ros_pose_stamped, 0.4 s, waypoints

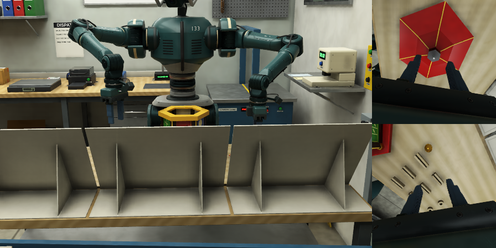R 526 -254 198, 0 0 -100, 90 -45 0, 50. L 455 292 107, 0 0 -100, 100 -1 0, 52. Base. Camera 2002 -12 597, -96 1 -28, 2 100 -1
right_pose: {position: {x: 0.5255, y: -0.2539, z: 0.1984}, orientation: {x: 0.850, y: 0.526, z: -0.002, w: 0.000}}
right_gripper: {position: 0.0503}
left_pose: {position: {x: 0.4550, y: 0.2918, z: 0.1068}, orientation: {x: -0.710, y: -0.704, z: 0.000, w: 0.002}}
left_gripper: {position: 0.0525}
base: {forward: 0.0000, left: 0.0000, turn_left: 0.000}

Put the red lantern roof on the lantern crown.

right_pose: {position: {x: 0.5721, y: -0.3190, z: 0.1711}, orientation: {x: 0.958, y: 0.286, z: -0.002, w: 0.002}}
left_pose: {position: {x: 0.4547, y: 0.2924, z: 0.1017}, orientation: {x: -0.710, y: -0.705, z: 0.000, w: 0.002}}
base: {forward: -0.0001, left: 0.0002, turn_left: 0.000}
